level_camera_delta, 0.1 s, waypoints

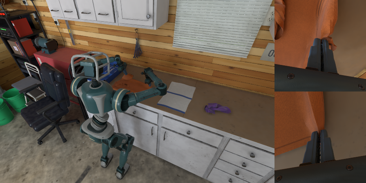R 90 937 1263, 11 97 23, 47 -26 85, 4. L -167 880 1415, 34 94 5, 44 -20 87, 2. Base. Camera 984, -3 63 78, 100 5 0

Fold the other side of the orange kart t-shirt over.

R498498496502500499496 L493497488498501501498 B499500500
